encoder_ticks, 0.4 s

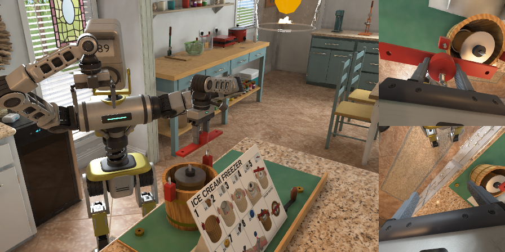R joints 132 26 -72 98 -42 115 -91, 267 -82 426, 0 0 -100, 0 100 0, 110. L joints -44 112 75 120 -63 103 88, 329 277 277, 5 -2 -100, 57 -82 4, 54. Torso joints 477. Base. Camera 1357 -123 824, -86 30 -41, 33 94 0
3555,2347,1224,3162,1565,3355,1013,110,1548,3317,2901,3415,1335,3222,3046,54,477,0,0,2048

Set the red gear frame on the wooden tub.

3556,2348,1225,3161,1565,3356,1013,110,1551,3467,2845,3334,1367,3157,3071,44,476,0,0,2048
